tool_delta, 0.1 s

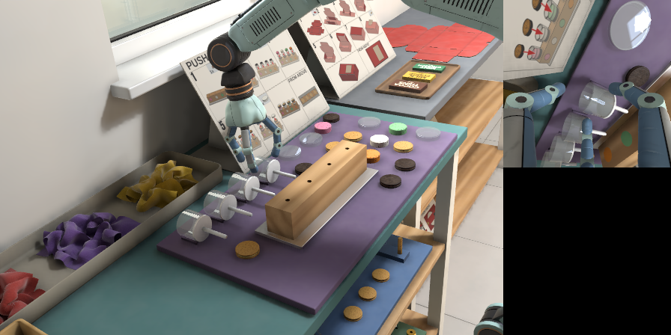R -50 587 1103, 13 99 -10, 79 -16 -59, 74, tips 0 -45 146, 39 22 147, -39 22 147. Base. Camera 651, -5 48 87, 99 10 0

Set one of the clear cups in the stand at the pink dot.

R500498514500500500501t500500500i500501500m499501500
